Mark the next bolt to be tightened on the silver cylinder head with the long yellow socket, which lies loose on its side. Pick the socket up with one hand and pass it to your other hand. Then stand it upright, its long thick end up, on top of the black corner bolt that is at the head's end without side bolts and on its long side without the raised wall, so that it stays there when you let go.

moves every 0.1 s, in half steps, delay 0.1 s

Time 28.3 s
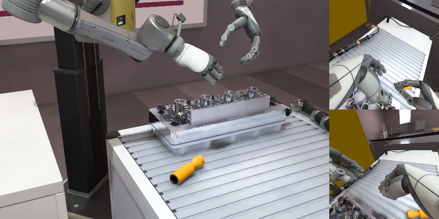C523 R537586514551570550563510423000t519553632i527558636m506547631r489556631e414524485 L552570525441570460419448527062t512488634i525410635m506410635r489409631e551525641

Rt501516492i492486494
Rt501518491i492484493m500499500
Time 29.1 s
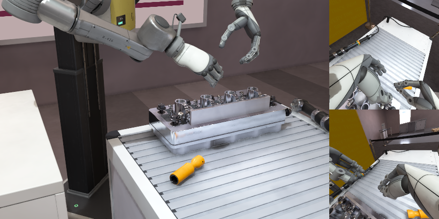C523 R537586514551570550563510423000t520555631i528558636m506548632r489556631e414524485 L552570525441570460419448527062t512488634i525410635m506410635r489409631e551525641

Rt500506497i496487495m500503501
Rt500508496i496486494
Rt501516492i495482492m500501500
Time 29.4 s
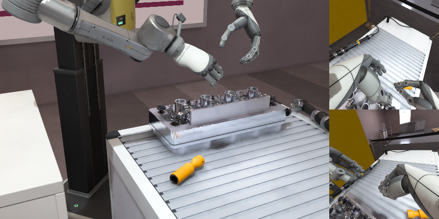C523 R537586514551570550563510423000t519554632i526560637m506548632r489556631e414524485 L552570525441570460419448527062t512488634i525410635m506410635r489409631e551525641

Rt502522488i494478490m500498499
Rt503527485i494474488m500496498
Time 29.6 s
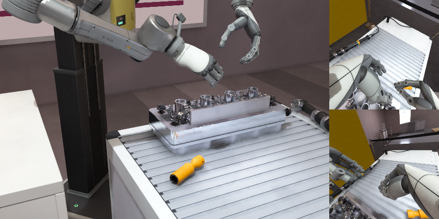C523 R537586514551570550563510423000t519554631i526560637m506548632r489556631e414524485 L552570525441570460419448527062t512488634i525410635m506410635r489409631e551525641

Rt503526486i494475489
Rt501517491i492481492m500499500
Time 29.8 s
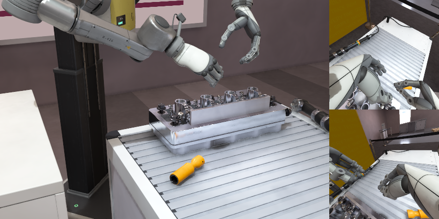C523 R537586514551570550563510423000t520556631i529558636m506548631r489556631e414524485 L552570525441570460419448527062t512488634i525410635m506410635r489409631e551525641

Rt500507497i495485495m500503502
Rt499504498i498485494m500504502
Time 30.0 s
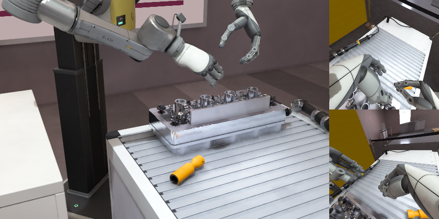C523 R537586514551570550563510423000t520556631i525562637m506547631r489556631e414524485 L552570525441570460419448527062t512488634i525410635m506410635r489409631e551525641

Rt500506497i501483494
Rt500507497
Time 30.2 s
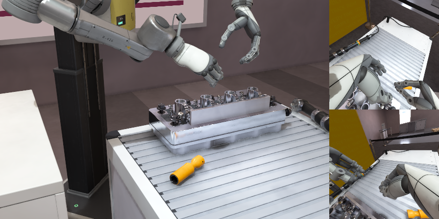C523 R537586514551570550563510423000t519554632i526561637m506548632r489556631e414524485 L552570525441570460419448527062t512488634i525410635m506410635r489409631e551525641

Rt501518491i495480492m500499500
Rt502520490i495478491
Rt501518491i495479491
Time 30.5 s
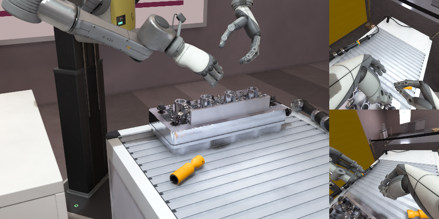C523 R537586514551570550563510423000t519555631i526561637m506548632r489556631e414524485 L552570525441570460419448527062t512488634i525410635m506410635r489409631e551525641

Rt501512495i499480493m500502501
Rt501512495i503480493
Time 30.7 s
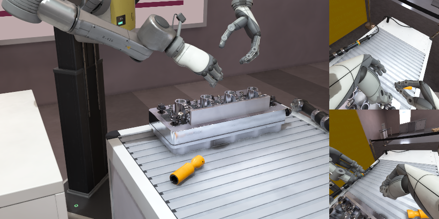C523 R537586514551570550563510423000t519554632i519563637m506547631r489556631e414524485 L552570525441570460419448527062t512488634i525410635m506410635r489409631e551525641

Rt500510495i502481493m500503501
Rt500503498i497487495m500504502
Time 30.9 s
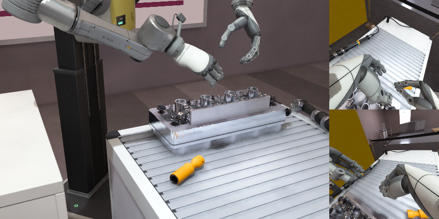C523 R537586514551570550563510423000t519555632i527561637m506547632r489556631e414524485 L552570525441570460419448527062t512488634i525410635m506410635r489409631e551525641

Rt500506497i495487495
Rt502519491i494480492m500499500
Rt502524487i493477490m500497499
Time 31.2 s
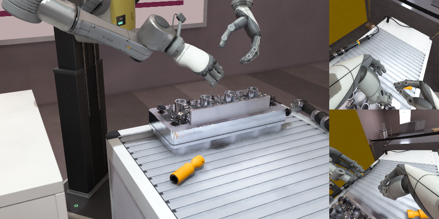C523 R537586514551570550563510423000t519554632i527560637m506548632r489556631e414524485 L552570525441570460419448527062t512488634i525410635m506410635r489409631e551525641

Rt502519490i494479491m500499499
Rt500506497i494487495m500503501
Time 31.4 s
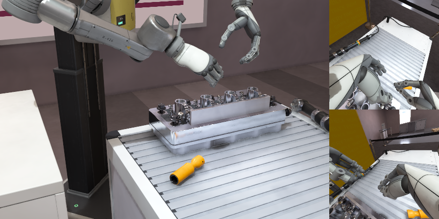C523 R537586514551570550563510423000t520556631i529559637m506547632r489556631e414524485 L552570525441570460419448527062t512488634i525410635m506410635r489409631e551525641

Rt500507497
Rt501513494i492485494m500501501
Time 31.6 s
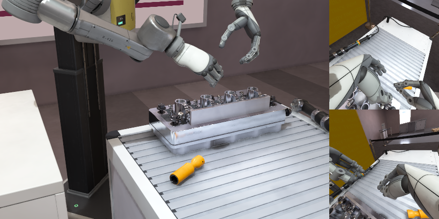C523 R537586514551570550563510423000t520555631i529558637m506548632r489556631e414524485 L552570525441570460419448527062t512488634i525410635m506410635r489409631e551525641

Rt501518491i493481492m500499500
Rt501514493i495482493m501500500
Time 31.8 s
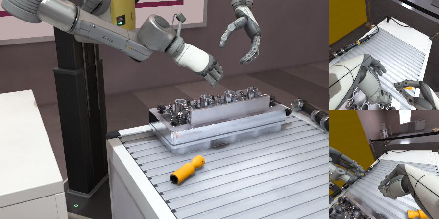C523 R537586514551570550563510423000t520555631i526560637m506548632r489556631e414524485 L552570525441570460419448527062t512488634i525410635m506410635r489409631e551525641

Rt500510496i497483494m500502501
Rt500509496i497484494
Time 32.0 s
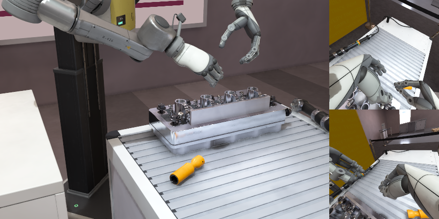C523 R537586514551570550563510423000t520555631i527560637m506548632r489556631e414524485 L552570525441570460419448527062t512488634i525410635m506410635r489409631e551525641

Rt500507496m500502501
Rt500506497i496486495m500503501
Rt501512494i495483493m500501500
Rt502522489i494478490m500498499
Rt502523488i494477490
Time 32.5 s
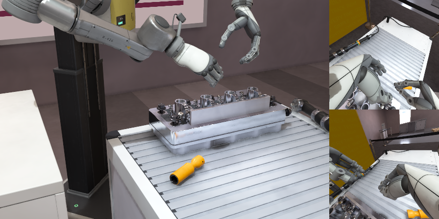C523 R537586514551570550563510423000t519554631i526560637m506548631r489556631e414524485 L552570525441570460419448527062t512488634i525410635m506410635r489409631e551525641

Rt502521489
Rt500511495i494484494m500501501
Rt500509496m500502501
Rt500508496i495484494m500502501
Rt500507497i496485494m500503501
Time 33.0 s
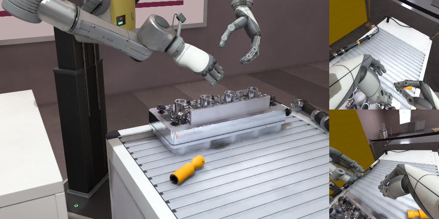C523 R537586514551570550563510423000t519555632i527560637m506548632r489556631e414524485 L552570525441570460419448527062t512488634i525410635m506410635r489409631e551525641

Rt500509496i496484494m500502501
R496500499497500501500t500508497i496486495m500503502r500501500
R490502491494498504500t497491501i499500498m501510502r500511501
